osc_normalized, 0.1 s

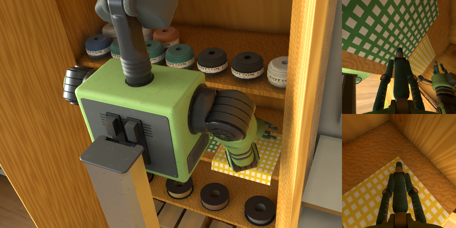R 594 -187 56, 62 -48 -62, -25 -87 43, 29. L 508 115 63, 42 -35 -84, 84 -21 51, 30. Camera -535 -449 1073, 67 43 -61, 45 -88 -13

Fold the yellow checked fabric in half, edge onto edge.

[0.003, 0.001, 0.002, 0.000, 0.000, 0.000, 0.42, 0.001, -0.002, -0.002, 0.000, 0.000, 0.000, 0.41]
